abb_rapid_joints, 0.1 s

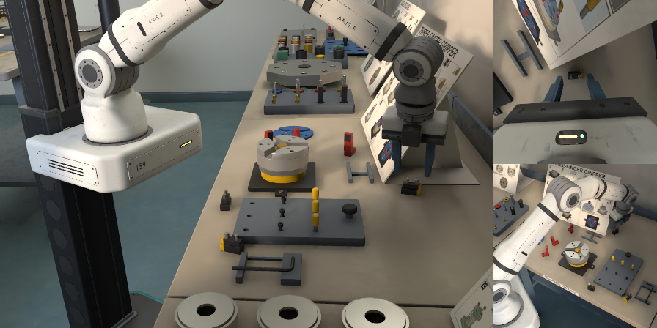R joints -9 53 69 15 58 -97, 719 157 58, -4 22 -97, 99 15 0, 46. Torso joints 524. Base. Camera 981 -771 468, -53 75 -39, 83 56 -5
MoveAbsJ [-9.2,53.2,69.5,15.3,58.3,-97.4], vmax, fine, tool0;
g_MoveTo 46.2;
Set_torso [523.9];
Set_base [0.0,0.0,0.0];

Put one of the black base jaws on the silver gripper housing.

MoveAbsJ [-9.2,53.4,69.4,15.2,58.0,-97.5], vmax, fine, tool0;
Set_base [0.1,0.0,0.0];
